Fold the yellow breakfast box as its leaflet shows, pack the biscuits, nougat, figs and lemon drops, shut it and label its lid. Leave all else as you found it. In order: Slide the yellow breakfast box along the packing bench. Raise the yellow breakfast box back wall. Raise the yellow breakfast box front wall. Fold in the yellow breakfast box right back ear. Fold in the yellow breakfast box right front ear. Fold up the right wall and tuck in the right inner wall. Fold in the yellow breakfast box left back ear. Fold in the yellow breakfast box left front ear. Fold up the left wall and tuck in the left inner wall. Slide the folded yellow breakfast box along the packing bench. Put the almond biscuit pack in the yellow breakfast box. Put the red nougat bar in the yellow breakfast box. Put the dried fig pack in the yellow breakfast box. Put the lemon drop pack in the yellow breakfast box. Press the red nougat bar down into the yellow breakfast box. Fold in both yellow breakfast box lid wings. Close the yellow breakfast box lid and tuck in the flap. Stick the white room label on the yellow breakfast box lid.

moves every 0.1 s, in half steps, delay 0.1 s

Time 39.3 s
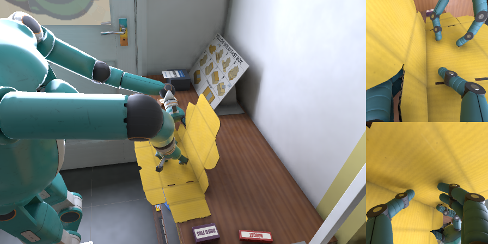C537 R508683436518586548407499537043t500468645i512527646m488531646e487577359 L515682464533548419406525477039t500529645i512474647m488472646e424635510

L497514495i500501500
R495520495i500511503 L499520498
R493520496i500512503 Lm500500501
R488520497 Li500503500
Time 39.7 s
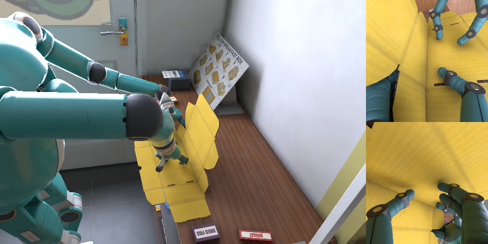C537 R508683436518586548407499537043t500468645i512527646m488531646e487577359 L515683463539547421409531473040t500528645i512471646m488472646e420638511

R484520496i500514503
R484520496i500516503 Lt500502501i500504500
Ri500519503
Ri500521503 L500522500
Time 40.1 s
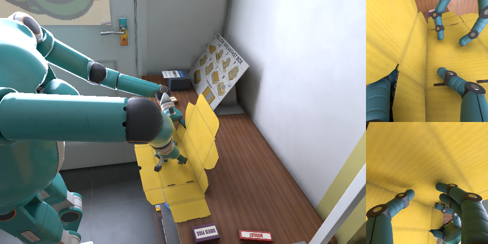C537 R506683436519586548407500537042t500468645i512523646m488531646e488578358 L515683463538546420408530473039t500528645i512471647m488472647e420638511

Ri500522503 L502530500t500503502
Ri500524503 L502534499i500505500
Ri500524503 Li500505499
Ri500525503 L502534500t500504502
